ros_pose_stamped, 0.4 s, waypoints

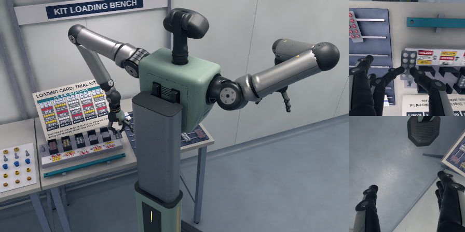R 411 -314 399, 0 0 -100, 0 100 0, 126, tips 0 -75 145, 23 74 147, 0 74 147, -23 74 147. L 85 431 103, 1 -1 -100, -79 61 -1, 10, tips 0 15 145, 23 -78 144, 0 -13 147, -23 -78 145. Base. Camera -956 -644 1312, 67 44 -60, 56 -83 1
right_pose: {position: {x: 0.4115, y: -0.3138, z: 0.3986}, orientation: {x: 0.000, y: -1.000, z: 0.000, w: 0.001}}
right_gripper: {position: 0.1261}
right_thumb: {thumb_x: 0.0000, thumb_y: -0.0753, thumb_z: 0.1451}
right_index: {index_x: 0.0230, index_y: 0.0736, index_z: 0.1467}
right_middle: {middle_x: 0.0000, middle_y: 0.0736, middle_z: 0.1467}
right_ring: {ring_x: -0.0230, ring_y: 0.0736, ring_z: 0.1467}
left_pose: {position: {x: 0.0851, y: 0.4306, z: 0.1030}, orientation: {x: -0.443, y: 0.897, z: -0.006, w: 0.004}}
left_gripper: {position: 0.0100}
left_thumb: {thumb_x: 0.0000, thumb_y: 0.0150, thumb_z: 0.1452}
left_index: {index_x: 0.0230, index_y: -0.0781, index_z: 0.1445}
left_middle: {middle_x: 0.0000, middle_y: -0.0127, middle_z: 0.1472}
left_ring: {ring_x: -0.0230, ring_y: -0.0784, ring_z: 0.1453}
base: {forward: 0.0000, left: 0.0000, turn_left: 0.000}

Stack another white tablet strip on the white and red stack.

right_pose: {position: {x: 0.4112, y: -0.3137, z: 0.3987}, orientation: {x: 0.000, y: -1.000, z: 0.000, w: 0.000}}
left_pose: {position: {x: 0.0006, y: 0.5477, z: 0.1034}, orientation: {x: -0.460, y: 0.888, z: -0.008, w: 0.003}}
left_gripper: {position: 0.0000}
left_thumb: {thumb_x: 0.0000, thumb_y: 0.0009, thumb_z: 0.1387}
left_index: {index_x: 0.0230, index_y: -0.0782, index_z: 0.1444}
left_middle: {middle_x: 0.0000, middle_y: 0.0092, middle_z: 0.1366}
left_ring: {ring_x: -0.0230, ring_y: -0.0783, ring_z: 0.1453}
base: {forward: 0.0002, left: 0.0000, turn_left: 0.000}
